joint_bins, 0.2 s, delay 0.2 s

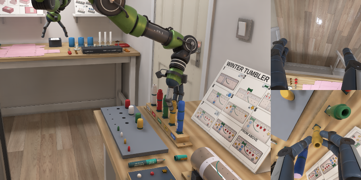R joints 2 37 31 -24 -100 -36, 582 -284 100, 0 0 -100, 81 59 0, 15, tips 0 -15 144, 12 17 146, -12 17 146. L joints 65 31 64 -38 -110 -74, 253 741 238, 0 0 -100, -100 0 0, 126, tips 0 75 145, 12 -74 147, -12 -74 147. Torso joints 841. Base. Camera 72 -1178 519, 34 88 -33, 93 -36 2

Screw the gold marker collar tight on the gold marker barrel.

128 128 128 128 128 128 31 128 121 130 128 135 130 128 135 130 128 128 128 128 128 128 255 128 128 128 128 128 128 128 128 128 128 128 128 128
